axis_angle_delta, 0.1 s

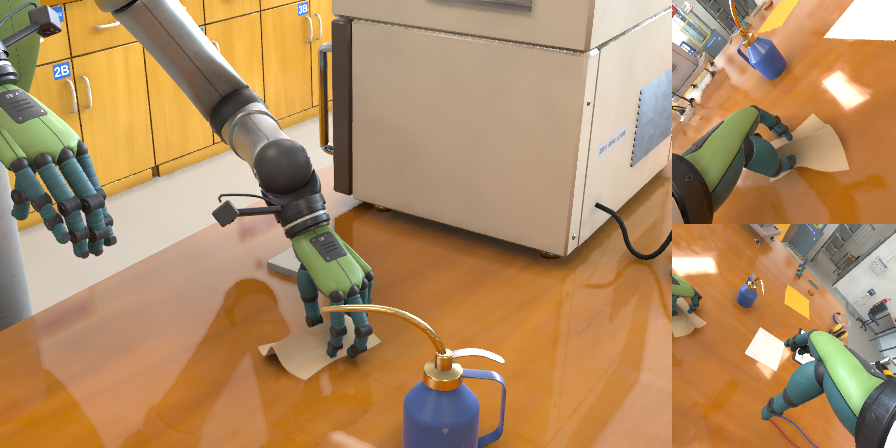R 512 -1 261, 0 0 -100, 93 37 0, 96, tips 15 -12 123, 21 106 124, 4 106 125, -13 107 122, -28 104 102. L 513 307 16, 0 0 -100, -99 -10 0, 31, tips 14 -27 125, 24 -64 126, 7 -82 125, -10 -40 66, -21 -39 59. Camera 1323 -227 630, -75 51 -43, 56 83 -1

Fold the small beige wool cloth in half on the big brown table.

right position: 0.0 0.0 0.0
left position: -0.2 -0.1 -0.6; rotation: 0.04 0.99 -0.11 0.6; gripper: 2.6; thumb: 0.1 -0.4 0.0; index: -0.1 0.2 -0.1; middle: 0.0 0.0 0.0; ring: 0.0 0.0 0.0; little: -0.1 0.0 -0.1
